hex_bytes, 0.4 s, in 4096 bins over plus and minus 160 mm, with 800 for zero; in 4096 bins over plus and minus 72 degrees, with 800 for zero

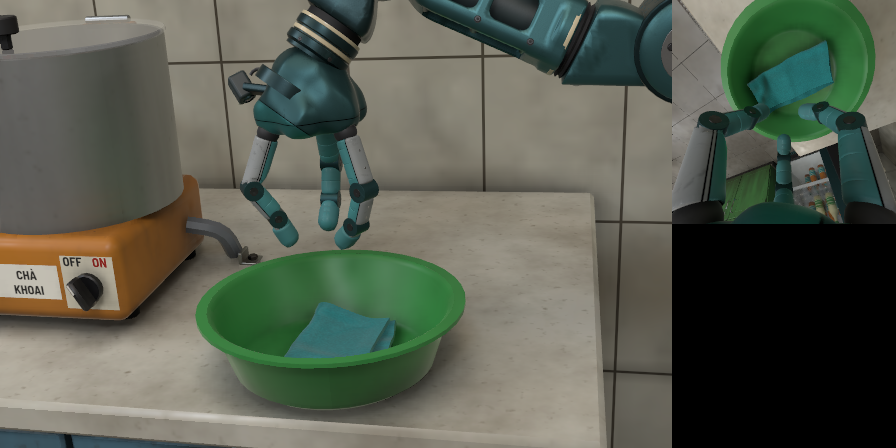R -34 293 807, 0 100 -1, 96 0 29, 41, tips 0 -29 152, 25 14 152, -25 15 152. Camera 449, -2 34 94, 100 7 0

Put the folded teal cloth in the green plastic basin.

7D280B7E4800800800A8A8007AA80384B8268017C2826801
